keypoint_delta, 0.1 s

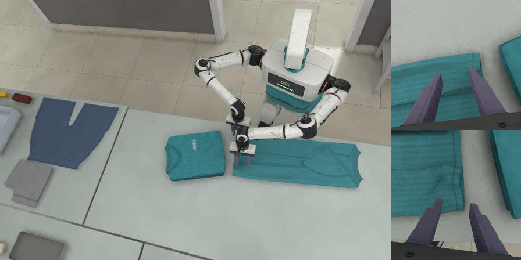R -37 1661 784, -4 99 -13, -94 1 35, 48. L -28 1655 591, -6 96 -28, -97 1 23, 48. Base. Camera 2540, -16 88 44, 98 18 0

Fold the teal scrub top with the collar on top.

R503508497502499500499499490 L486510501498498492499498495 B500500500
